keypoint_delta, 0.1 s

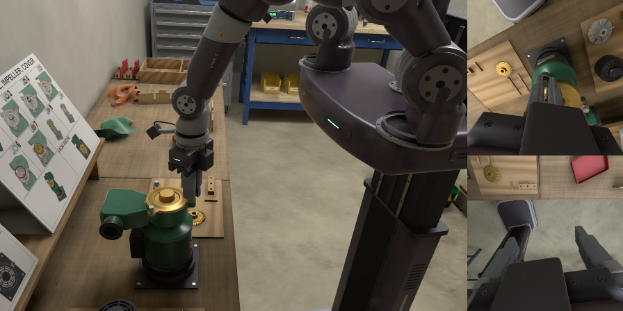R 20 341 1124, 0 100 0, -23 0 97, 94. L -61 512 707, 1 100 0, -52 1 -85, 9. Base. Camera 732, 3 50 86, 100 -6 0

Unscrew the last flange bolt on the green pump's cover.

R500500500500500500500500500 L500500501491500485507500510 B500500500
